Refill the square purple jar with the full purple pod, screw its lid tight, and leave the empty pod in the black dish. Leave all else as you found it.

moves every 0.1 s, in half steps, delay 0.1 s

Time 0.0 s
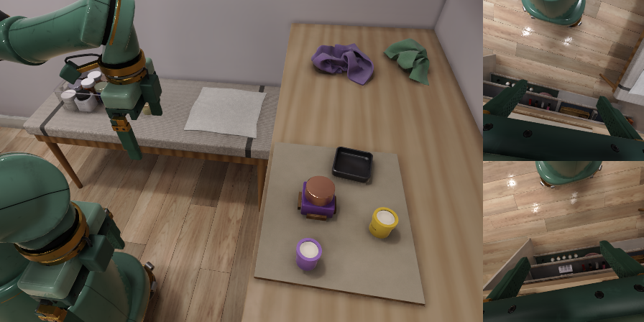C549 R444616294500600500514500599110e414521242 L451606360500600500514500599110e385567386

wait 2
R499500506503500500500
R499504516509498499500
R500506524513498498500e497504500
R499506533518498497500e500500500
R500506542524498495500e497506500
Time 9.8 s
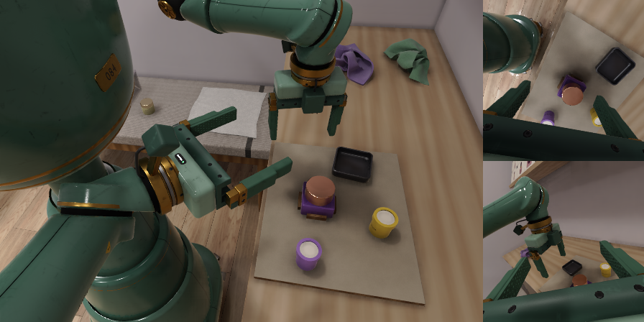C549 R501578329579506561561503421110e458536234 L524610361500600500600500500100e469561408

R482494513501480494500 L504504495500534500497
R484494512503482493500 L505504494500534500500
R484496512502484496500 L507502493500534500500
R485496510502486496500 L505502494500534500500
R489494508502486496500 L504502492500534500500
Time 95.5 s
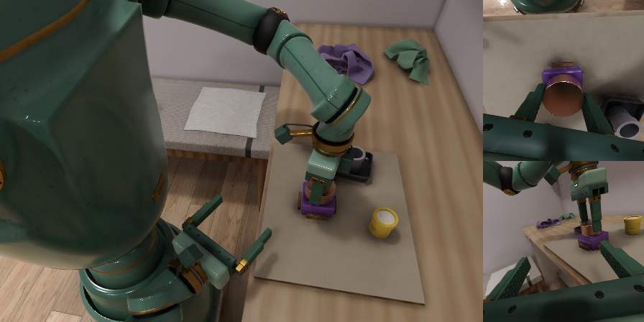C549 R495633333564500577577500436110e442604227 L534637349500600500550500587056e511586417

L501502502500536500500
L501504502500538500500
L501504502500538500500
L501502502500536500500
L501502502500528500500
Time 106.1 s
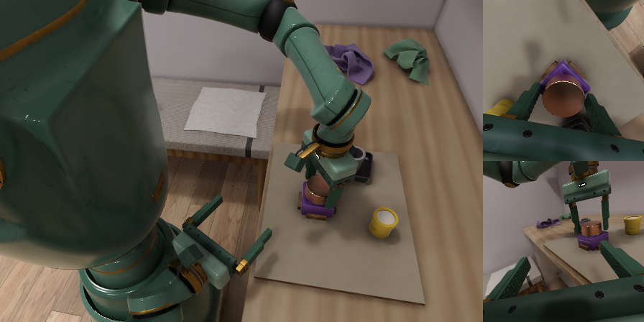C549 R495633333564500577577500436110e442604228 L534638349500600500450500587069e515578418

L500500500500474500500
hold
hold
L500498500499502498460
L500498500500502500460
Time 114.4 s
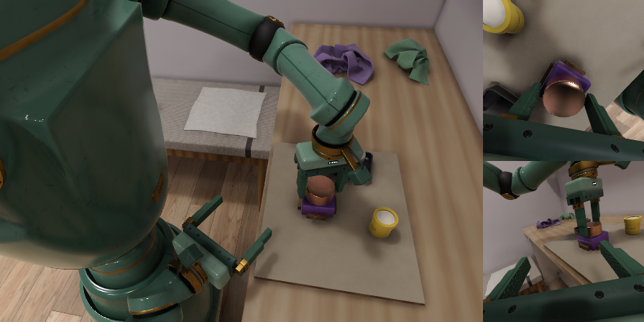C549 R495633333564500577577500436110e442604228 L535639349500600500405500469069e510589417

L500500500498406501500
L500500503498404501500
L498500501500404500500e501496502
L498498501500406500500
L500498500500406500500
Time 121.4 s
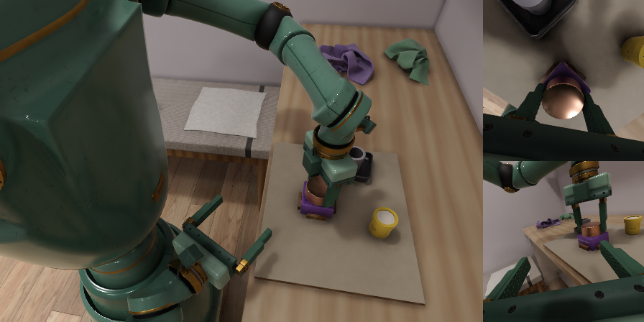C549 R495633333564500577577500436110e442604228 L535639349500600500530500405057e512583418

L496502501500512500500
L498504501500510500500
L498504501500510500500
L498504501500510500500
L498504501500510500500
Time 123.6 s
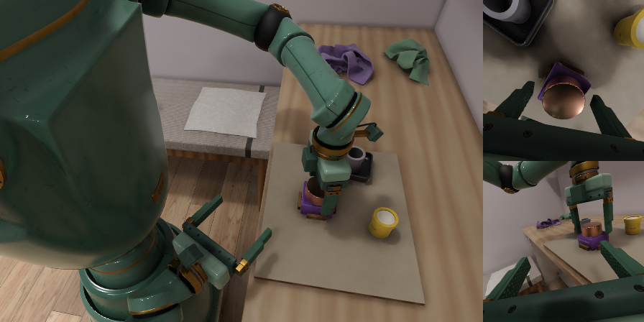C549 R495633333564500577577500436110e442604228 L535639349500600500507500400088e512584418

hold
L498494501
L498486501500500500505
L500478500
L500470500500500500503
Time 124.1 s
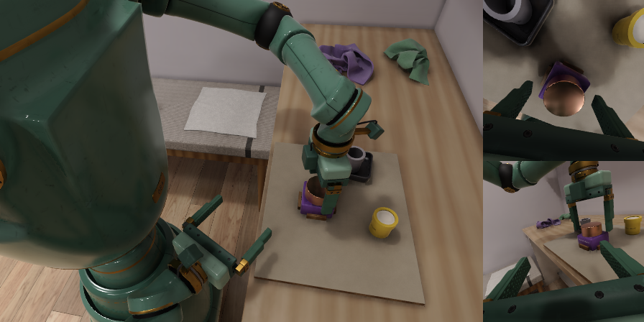C549 R495633333564500577577500436110e442604228 L535637349500600500507500400093e513582418

L500464500
L497460500500500500504
L497460502
L495460506500500500504
L490460510
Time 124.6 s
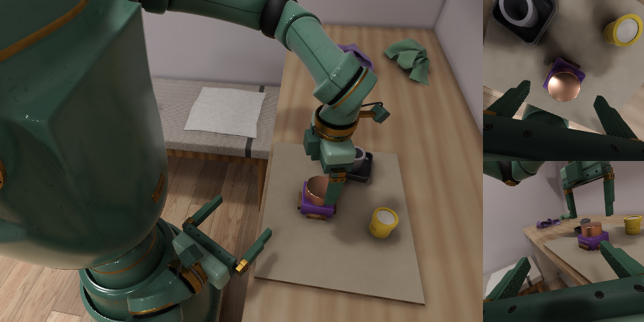C549 R495634333564500577577500436110e442604228 L534626349500600499507499400104e515576420

L488458514500500500503
L486458515
L486462515
L487470512
L490478510
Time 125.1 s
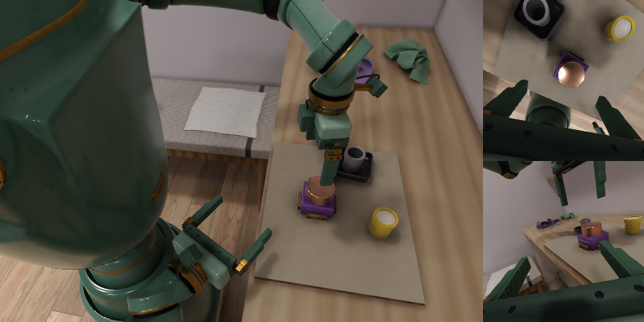C549 R495633333564500577577500436110e442604228 L531616353500600499507499400107e516568424

L492486506
hold
hold
hold
hold
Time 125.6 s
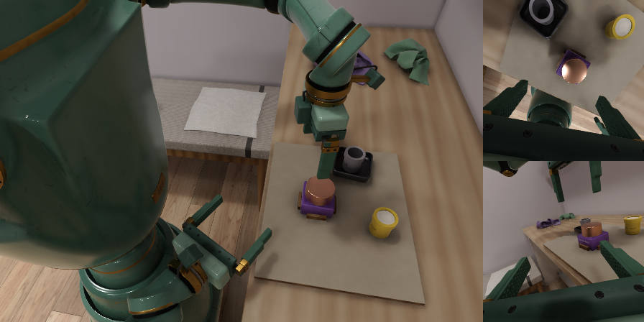C549 R495633333564500577577500436110e442604228 L530614354500600499507499400107e517567425

hold
hold
hold
hold
hold
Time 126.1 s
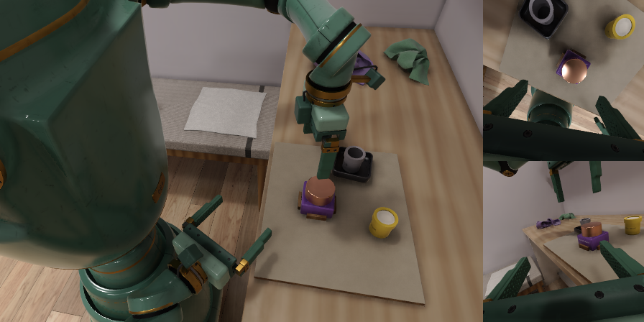C549 R495634333564500577577500436110e442604228 L530614354500600499507499400107e517567425

done
